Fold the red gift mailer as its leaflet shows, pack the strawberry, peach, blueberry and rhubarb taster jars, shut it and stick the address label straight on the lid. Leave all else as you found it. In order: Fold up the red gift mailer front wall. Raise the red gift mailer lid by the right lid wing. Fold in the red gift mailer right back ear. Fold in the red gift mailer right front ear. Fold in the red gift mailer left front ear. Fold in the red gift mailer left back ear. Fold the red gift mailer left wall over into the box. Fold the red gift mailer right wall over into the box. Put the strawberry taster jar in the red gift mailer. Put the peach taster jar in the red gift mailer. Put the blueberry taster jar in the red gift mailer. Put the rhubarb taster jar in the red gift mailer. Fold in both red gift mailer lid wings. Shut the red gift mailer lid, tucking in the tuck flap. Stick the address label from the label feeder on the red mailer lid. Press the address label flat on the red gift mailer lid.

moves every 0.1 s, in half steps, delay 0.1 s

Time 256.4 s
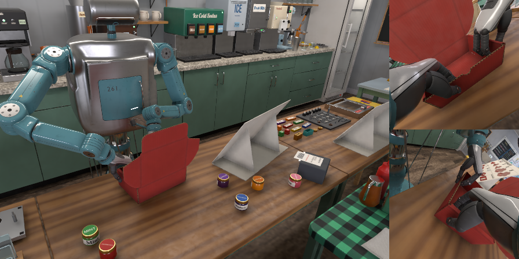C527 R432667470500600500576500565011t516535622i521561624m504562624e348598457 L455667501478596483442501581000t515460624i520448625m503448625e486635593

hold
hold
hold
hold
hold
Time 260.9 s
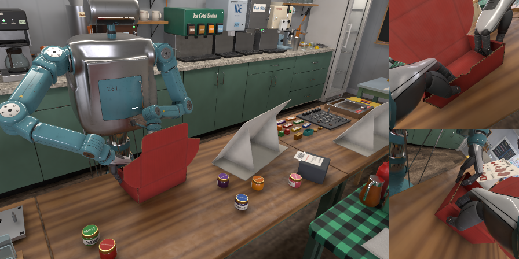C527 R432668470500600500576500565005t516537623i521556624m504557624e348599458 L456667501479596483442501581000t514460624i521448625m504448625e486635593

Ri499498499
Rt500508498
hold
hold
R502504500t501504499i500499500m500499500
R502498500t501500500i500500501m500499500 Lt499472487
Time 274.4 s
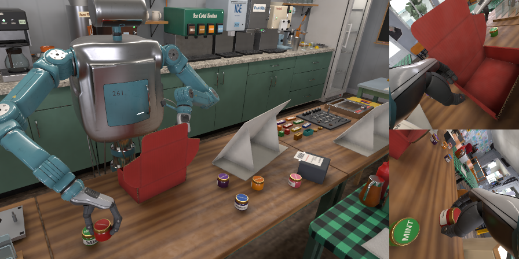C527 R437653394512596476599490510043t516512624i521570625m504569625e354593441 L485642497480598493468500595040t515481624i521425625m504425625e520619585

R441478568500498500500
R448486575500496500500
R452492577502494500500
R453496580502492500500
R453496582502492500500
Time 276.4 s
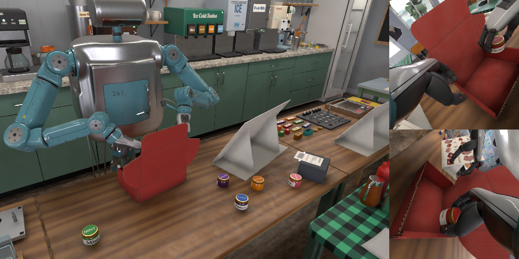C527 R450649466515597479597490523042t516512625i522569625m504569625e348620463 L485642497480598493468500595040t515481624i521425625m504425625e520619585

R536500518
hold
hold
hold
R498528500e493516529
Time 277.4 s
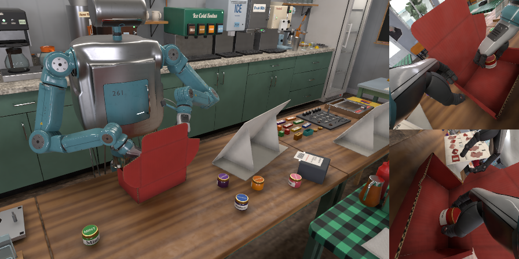C527 R457664470515597479597490523042t516512625i522569625m504569625e357633481 L485642497480598493468500595040t515481624i521425625m504425625e520619585

R500536498
R500524500
R500512500
hold
hold
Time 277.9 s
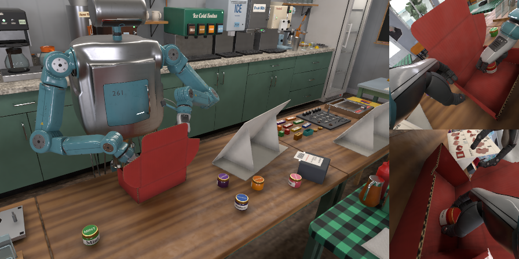C527 R457671470515596479597490523042t516512625i522569625m504569625e357634484 L485642497480598493468500595040t515481624i521425625m504425625e520619585

hold
R500500500t501517498i499490498m500494498
Rt501500500i500499500m500499500
Rt500499500i500501500m500501500
Rt500499500i500501500m500502500
Rt500499500i500502500m500502500
Rt500498500i500503500m500503500
Rt500494500i500512500m500511500
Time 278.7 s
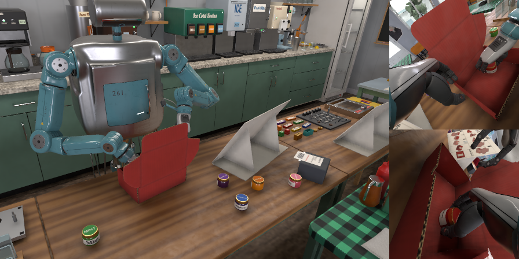C527 R457671470515596479597490523048t516509625i522572626m504571626e357634484 L485642497480598493468500595040t515481624i521425625m504425625e520619585

Rt499494500i499513500m500514500
Rt499498500
Rt500502500
Rt500504500
hold
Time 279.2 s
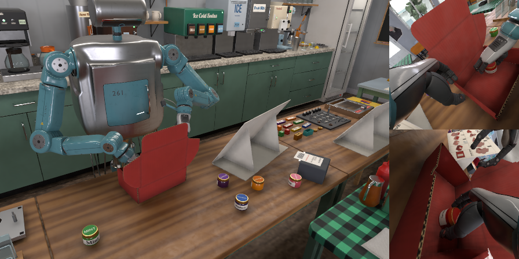C527 R457671470515596479597490523065t515506625i521585626m504586626e357634484 L485642497480598493468500595040t515481624i521425625m504425625e520619585

hold
R500468500
R502436500e508496483
R504418500
R504420502
R502420502e523492474
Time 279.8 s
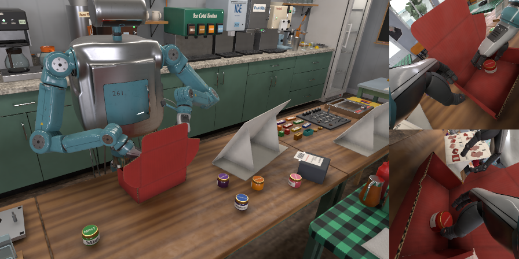C527 R457661470515596478597490523063t515508625i521585626m504586626e358633481 L485642497480598493468500595040t515481624i521425625m504425625e520619585

R500426500
R500452500
R500482500
hold
hold
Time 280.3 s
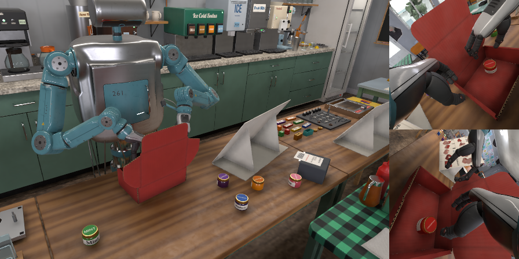C527 R457646470515596479597490523063t515508625i521585626m504586626e363632477 L485642497480598493468500595040t515481624i521425625m504425625e520619585

R485494494500498500500 L530514517503492494500
R469490491502496500500 L559530534505484488500t500501500
R461488490 L574534542506480485500
R459490490502496500500 L577526536506480485500t500502500i500499500m500499500
R459492488 L584512523506478483500
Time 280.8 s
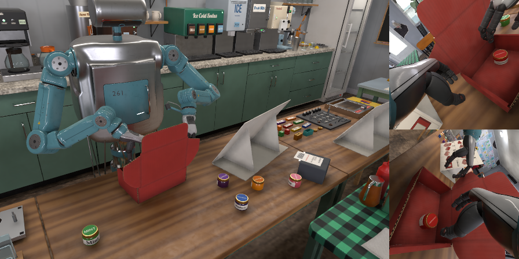C527 R452645469516597480596490525063t515508625i521585626m504586626e358630475 L495647503487599494460500592041t515481624i521425625m504425625e522615593

R461492488502496500500 L588500507504476480500t500503500i500497500m500497500
R461490488502496502500e459480486 L589492497504476478500
R459488488502496502500 L586486489504478480500m500498500
R461488488502496500500 L582478470504480484500t500503500i500497500m500497500
R461490488502496500500 L573470453505482486500
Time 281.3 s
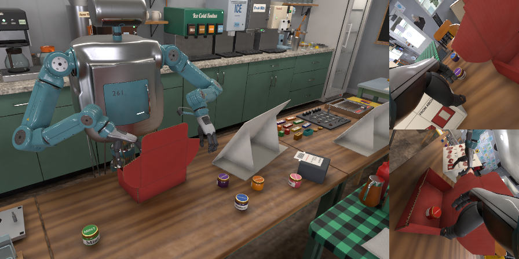C527 R441642466516597481596490528063t515508625i521585626m504586626e347626472 L518647505505600497443505582046t515484624i521422625m504422625e525611595

R461492486502496500500 L570468445505484488500t500505500i500495500m500495500
R461494486502496500500 L568472445505484488500t500502500i500498500m500498500
R461498488504496500500 L565484451505480488500t501506500i500494500m500494500
R461500490504496500500 L559496456505476490500t501502500i500498500m500498500e501502432
R459500490504496500500 L555506459507470491500t500507500i500493500m500493500
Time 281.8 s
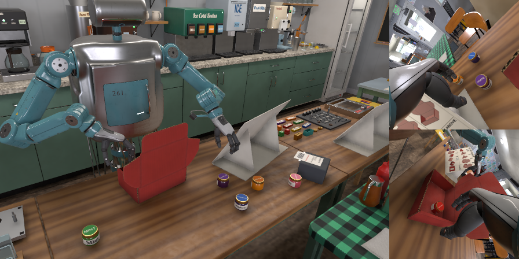C527 R431640463517597484594489531063t515508625i521585626m504586626e336620472 L537640492515599504431508572057t515489624i521417625m504417625e526613578

R459498488504496500500 L554512463509468491500t500502500i500498500m500498500
R459496488504494500500 L552516463509466493500t500507500i500494500m500494500
R457496487e454460499 L552520463507466493500t500507500i500494500m500494500
R457498487502496500500 L547526471505466494500t500506500
R457500489504494500500 L544532480502466496500
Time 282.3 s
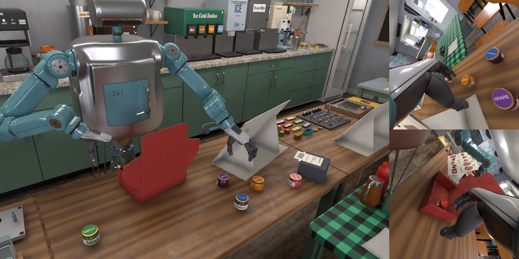C527 R420639460517598488593488535063t515508625i521585626m504586626e324612472 L551644482518597516414508550073t515497625i521409625m504409625e524613559

R457500489504494500500 L544536484500466498500
R459498488504496500500 L544536482498466500500
R459498488504496500500 L544534480498464500500
R461500490502496500500 L540530482498466498500
R475500493 L525520491500480498500
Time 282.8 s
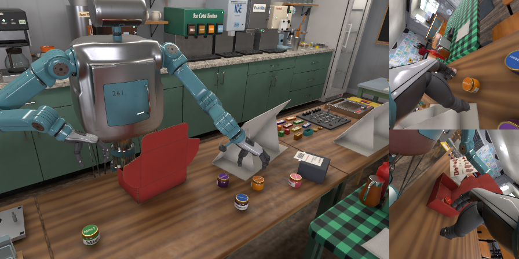C527 R409639457518598492591487538063t515508625i521585626m504586626e314603474 L563652477513597522402508521078t515500625i521407625m504406625e519611544

hold
hold
L502500500498500500500
L500500500
L506514501
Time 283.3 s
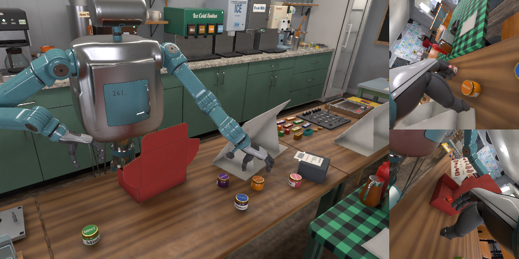C527 R406639456518598492591487539063t515508625i521585626m504586626e312601475 L566655476511597523401509512078t515500625i521407625m504406625e517609539

L520540504
L524558502
L518564500
L510558499
L506548501
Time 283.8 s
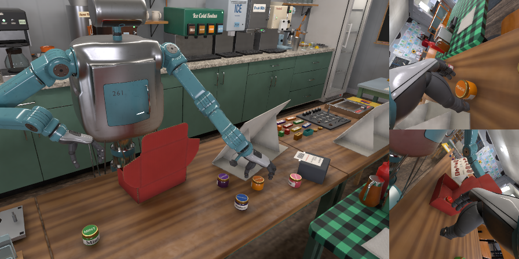C527 R406639456518598492591487539063t515508625i521585626m504586626e312601475 L570665476511597523401509511078t515500625i521407625m504406625e515609537

L502532500
L500514500
hold
hold
hold
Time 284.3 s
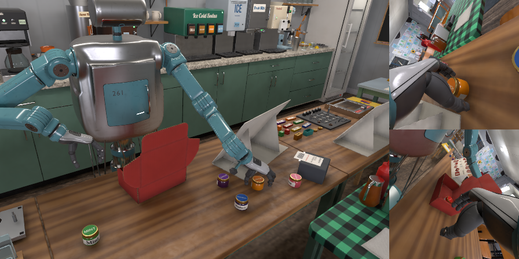C527 R406639456518598492591487539063t515508625i521585626m504586626e312601475 L570672477511597522401509512078t515500625i521407625m504406625e513609535

hold
hold
hold
L498500502
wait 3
Lt500496500i500505500m500505500
hold
Lt500496500i500505500m500505500
Lt500496500i500505500m500505500
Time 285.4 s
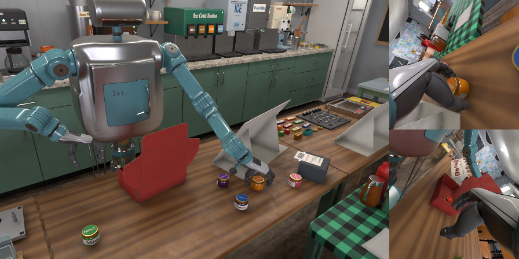C527 R406639456518598492591487539063t515508625i521585626m504586626e312601475 L570672477511597522401509512071t515497625i521411625m504411625e513610535

Lt500496500i500505500m500505500
Lt500496500i500505500m500505500
Lt500496500i500505500m500505500
Lt500496500i500505500m500505500
Lt500496500i500505500m500505500
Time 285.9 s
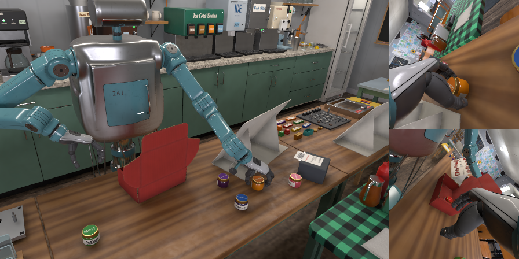C527 R406639456518598492591487539063t515508625i521585626m504586626e312601475 L570672477511597522401509512058t515491625i521419625m504418625e513610535

Lt500496500i500505500m500505500
Lt500496500i500505500m500505500
Lt500496500i500505500m500505500
Lt500496500i500499500m500505500
Lt500499500i500501500m500501500
Lt501488499i500508499m500503499
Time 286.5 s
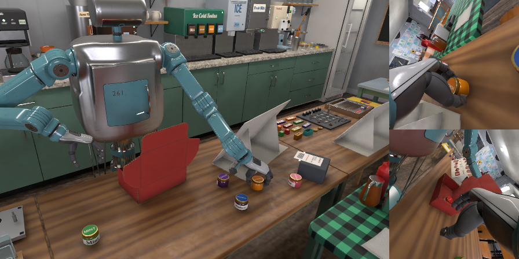C527 R406639456518598492591487539063t515508625i521585626m504586626e312601475 L570672477511597522401509512045t515486625i521426626m504426626e513610535

Lt501477496i500516497m500507498
Lt502469493i499519495m500510497
hold
Lt503469492i499521495m501512497
hold
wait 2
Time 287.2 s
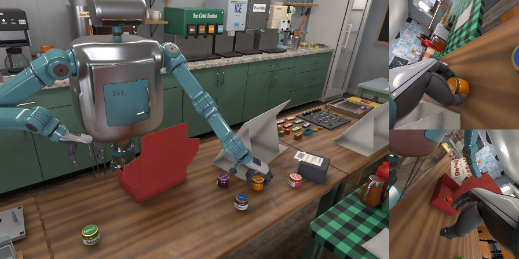C527 R406639456518598492591487539063t515508625i521585626m504586626e312601475 L570672477511597522401509512042t515484624i522427626m504427625e513610535

hold
L500466500
L496432500500502500500
L482422500500514500500e532504544
L465432504502526500500
L455438505502534500500
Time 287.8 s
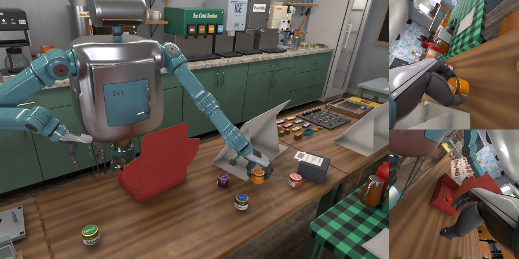C527 R406639456518598492591487539063t515508625i521585626m504586626e312601475 L569661477512597522402509515042t515484625i522427626m504427626e517610540

L453438505500534500500
L455444507500534500500
L457454512500534500500
L460470514502534502500
L464480516502534502500
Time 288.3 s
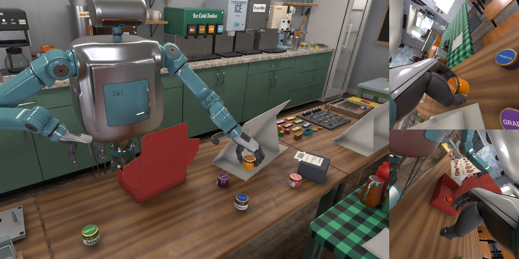C527 R406639456518598492591487539063t515508625i521585626m504586626e312601475 L557647479519597517411510544042t515484625i522427626m504427626e523613554

L466484517502536500500
L464484518500534500500
L462484516500534502500e515488546
L464484514500534502500
L464484514500534500500
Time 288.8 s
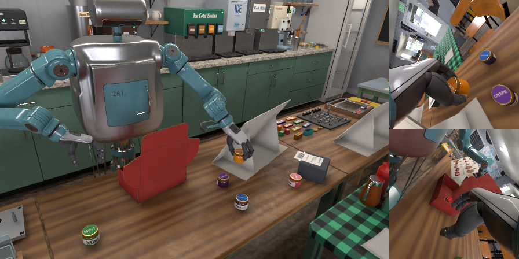C527 R406639456518598492591487539063t515508625i521585626m504586626e312601475 L548642483523597511429509569042t515484625i522427626m504427626e526612566

L464486516500534500500
L463494524500534500500
L462502534502534502500
L462508540502534502500
L464510538500534500500
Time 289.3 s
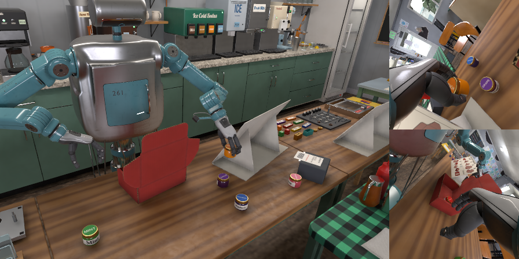C527 R406639456518598492591487539063t515508625i521585626m504586626e312601475 L538640488526597503454509588042t515484625i522427626m504427626e530609579

L462510538500534500500
L462510538500534502500
L462510538500534502500
L464510538500534500500
L462510538500534500500
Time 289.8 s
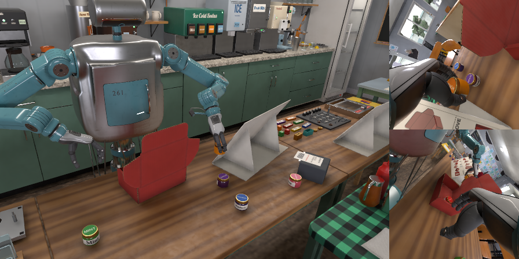C527 R406639456518598492591487539063t515508625i521585626m504586626e312601475 L529643498525597495483509598042t515484625i522427626m504427626e532601594

L458512538500534502500
L456520536502534502500
L454524535502534500500
L452524533500534500500
L451522531500532500500
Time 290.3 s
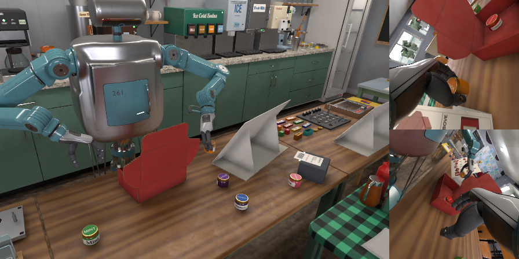C527 R406639456518598492591487539063t515508625i521585626m504586626e312601475 L518647507523597488513509599042t515484625i522427626m504427626e533591605

L442518518500528502500
L431512503500522502500
L423504488500516500500
L418498477502512500500
L421492464
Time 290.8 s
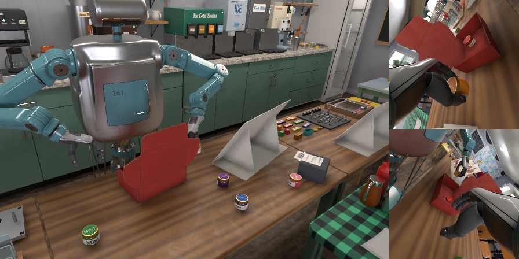C527 R406639456518598492591487539063t515508625i521585626m504586626e312600475 L501651511519597483536509593042t515484625i522427626m504427626e531594605

L429488450500500500500e473584431
L434488443
L438490441500496500500
L442494438500494502500
L447496432500494500500
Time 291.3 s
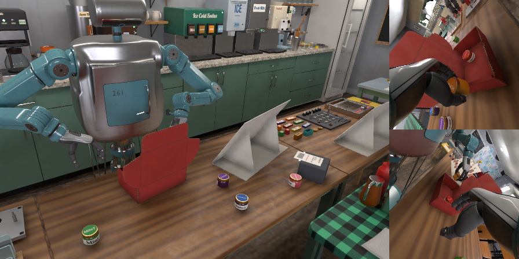C527 R406639456518598492591487539063t515508625i521585626m504586626e312601475 L483649498519597483537509593042t515484625i522427626m504427626e523615588

L449498426500494500500
L453496429500494500500
L471496455
L490498483
hold
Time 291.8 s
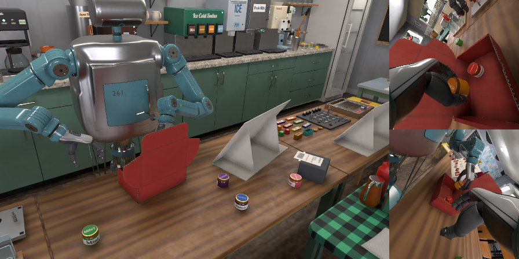C527 R406639456518598492591487539063t515508625i521585626m504586626e312601475 L471648482520597485532508594042t515484625i522427626m504427626e511626566

hold
hold
L500530502
L500562502
L502578502t504469492i498521494m500512496
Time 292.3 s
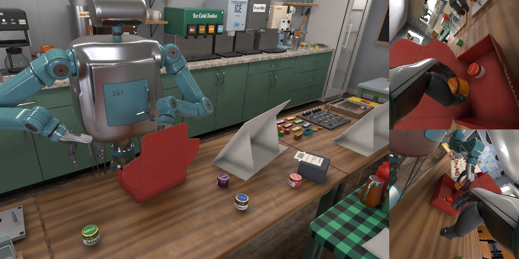C527 R406639456518598492591487539063t515508625i521585626m504586626e312601475 L471650481520597484532509594042t515484625i522427626m504427626e511626567

L500574500498500500500
L500564502
L500550502
L500536502
L500526502
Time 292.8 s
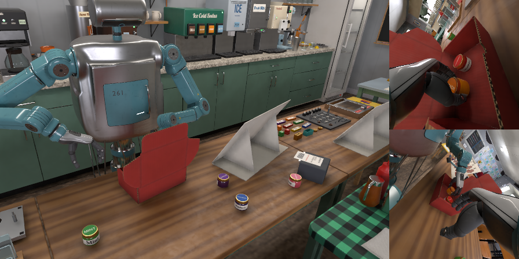C527 R406639456518598492591487539063t515508625i521585626m504586626e312601475 L471668482520597484532509594041t517484625i521427626m504428625e507629574

L500514502t501468491
hold
hold
Lt501469492
L502502500
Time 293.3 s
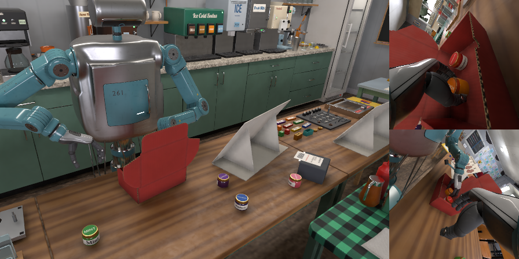C527 R406639456518598492591487539063t515508625i521585626m504586626e312601475 L471671482520597484532509594041t517484624i520427626m504428625e507629575

Lt500484498i500511498m501506499
Lt501500500i500500501m500501500
Lt500501500i500499500m500499500
Lt500501500i500499500m500499500
Lt500501499i500498499m500498499
Lt500502500i500498500m500498500
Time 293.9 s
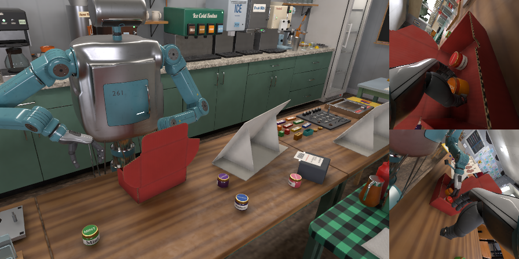C527 R406639456518598492591487539063t515508625i521585626m504586626e312601475 L471671482520597484532509594046t517487625i521425626m503425626e507629575

L500502500t500507500i500491500m500491500
Lt499507500i500490500m500489500
Lt499504500m501492500
Lt499501500i500498500
Lt499499500
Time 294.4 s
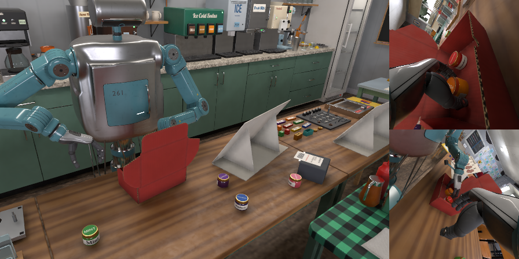C527 R406639456518598492591487539063t515508625i521585626m504586626e312601475 L471672482520597484532509594064t516493624i521414626m504414626e507629575

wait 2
L500474500
L500448500
L502436498
L500436498e519488476
L502434498
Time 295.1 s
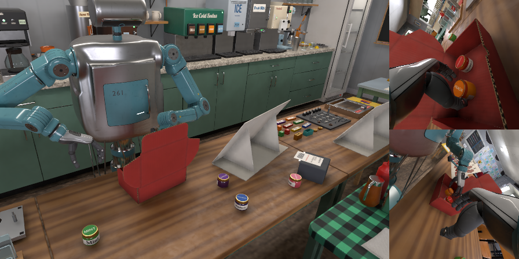C527 R406639456518598492591487539063t515508625i521585626m504586626e312601475 L471663482520597484532509594062t515492624i521415626m504414626e508628573

L502440500
L500462502
hold
L500498500
hold
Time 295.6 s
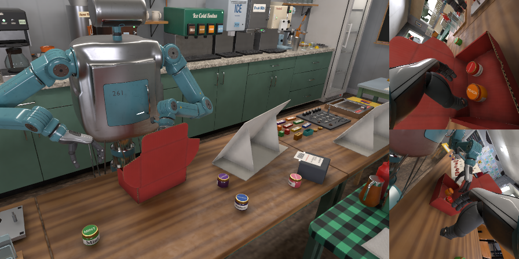C527 R406639456518598492591487539063t515508625i521585626m504586626e312601475 L471651482520597484532509594062t515492624i521415626m504414626e511626569

hold
L519500532502500502500
L540500564502500504500
L550498582502500504500
L552496582502500504500
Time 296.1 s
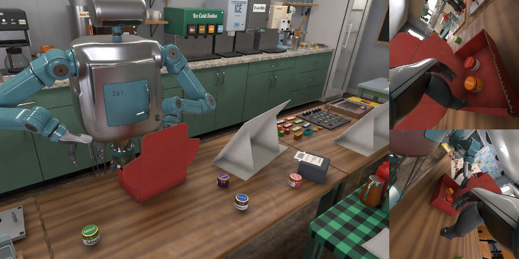C527 R406639456518598492591487539063t515508625i521585626m504586626e312601475 L477651490518597485532509594062t515492624i521415626m504414626e515624576

L559496574502498504500
L568500565502498504500
L574502558503496506500
L575500552503494506500
L582500539505490509500
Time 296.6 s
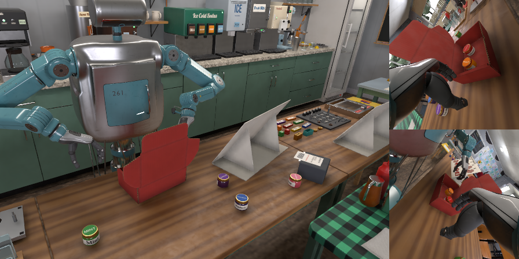C527 R406639456518598492591487539063t515508625i521585626m504586626e312601475 L493651508514598486529509595062t515492624i521415626m504414626e527605599

L588498523505486509500
L586494505503480508500
L580490488503476506500
L571486471502470502500
L564484460502466500500t500501500i500499500m500499500
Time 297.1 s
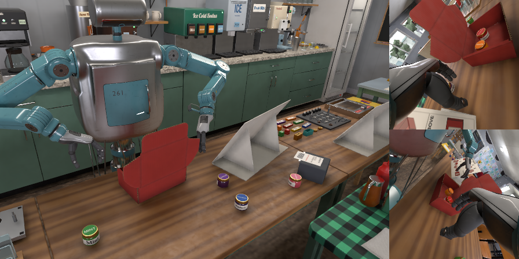C527 R406639456518598492591487539063t515508625i521585626m504586626e312601475 L515649510509599492513507599062t515492624i521415626m504414626e533588607

L560484450500466500500
L558484442500468500500t500502500i500498500m500498500
L557486432500468498500
L556488425500468498500t500503500i500497500m500497500
L554490423500470498500
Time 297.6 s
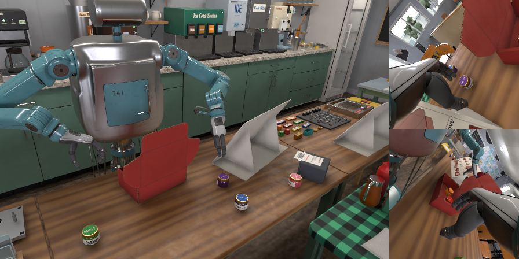C527 R406639456518598492591487539063t515508625i521585626m504586626e312601475 L530645496511599495483507598066t515494624i521413626m504412626e533599596

L552492423498472498500t500503500i500497500m500497500e495532415
L543502420498478498500
L531514417500486498500t500503500i500497500m500497500
L525522412500492498500
L525524410498494498500t500503500i500497500m500498500
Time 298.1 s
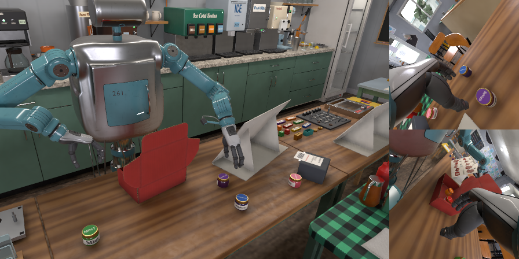C527 R406639456518598492591487539063t515508625i521585626m504586626e312601475 L541646475511599498464506593074t515498624i521409626m504408626e530608573

L527524412498494498500
L525528416
L518538419498498498500
L512546427
L505534454
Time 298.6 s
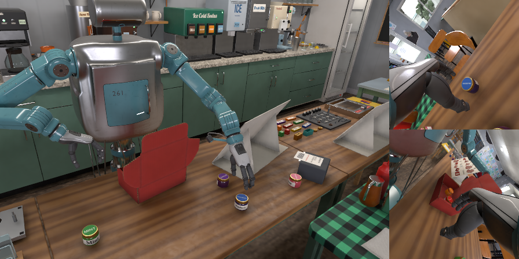C527 R406639456518598492591487539063t515508625i521585626m504586626e312601475 L547654453512599498460507592078t515500624i521406626m504407626e524609550

L502514482
hold
L500500500500500500500
L500502500
hold
